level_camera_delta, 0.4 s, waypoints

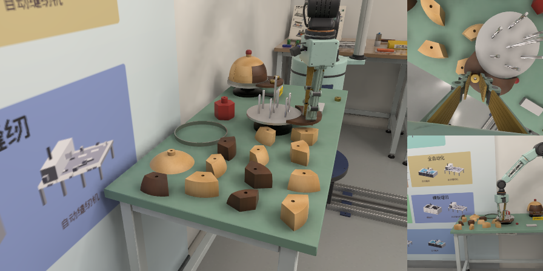R 346 415 1049, -1 100 0, 1 0 100, 25. Base. Camera 512, -1 43 90, 100 2 0

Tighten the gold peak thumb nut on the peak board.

R499499499500575499475 B500500500
